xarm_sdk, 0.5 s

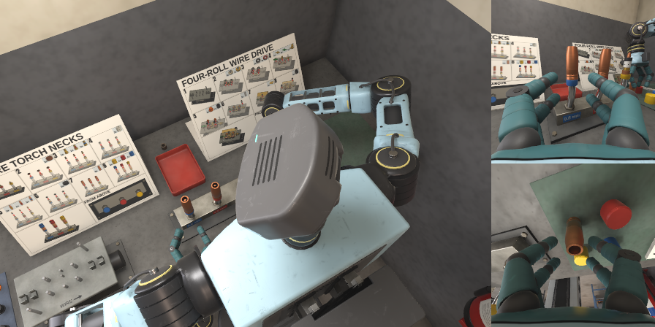R 394 -197 60, -25 6 -97, -25 -97 1, 42, tips 19 -29 131, 19 29 131, -19 29 131, -19 -29 131. L 290 151 120, 90 -38 22, -39 -92 0, 42, tips 19 29 131, 19 -30 132, -19 -29 131, -19 29 131. Base. Camera -88 165 1079, 45 -23 -86, -49 -87 -2
right.set_servo_cartesian([394.0, -197.0, 60.0, 179.6, 15.0, -14.8])
right.set_gripper_position(323)
right.move_thumb(18.8, -29.4, 130.6)
right.move_index(18.6, 29.2, 130.9)
right.move_middle(-18.6, 28.6, 130.9)
right.move_ring(-18.6, -28.7, 130.8)
left.set_servo_cartesian([290.1, 150.6, 119.7, 0.1, -77.4, 157.0])
left.set_gripper_position(321)
left.move_thumb(18.6, 28.8, 131.1)
left.move_index(18.6, -29.6, 131.5)
left.move_middle(-18.6, -28.6, 131.4)
left.move_ring(-18.6, 28.9, 131.1)
base.move(0.0, 0.0, 0.0)

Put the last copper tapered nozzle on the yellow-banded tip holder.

right.set_servo_cartesian([393.7, -196.8, 53.7, 179.6, 14.9, -14.8])
right.set_gripper_position(321)
right.move_thumb(18.8, -29.2, 130.6)
right.move_index(18.6, 28.8, 130.8)
right.move_middle(-18.6, 28.7, 130.8)
right.move_ring(-18.6, -29.0, 130.9)
left.set_servo_cartesian([290.0, 150.3, 119.8, 0.2, -77.4, 156.9])
left.set_gripper_position(319)
left.move_index(18.6, -29.2, 131.5)
left.move_middle(-18.6, -28.4, 131.1)
left.move_ring(-18.6, 29.2, 131.1)
base.move(-0.1, 0.0, 0.0)
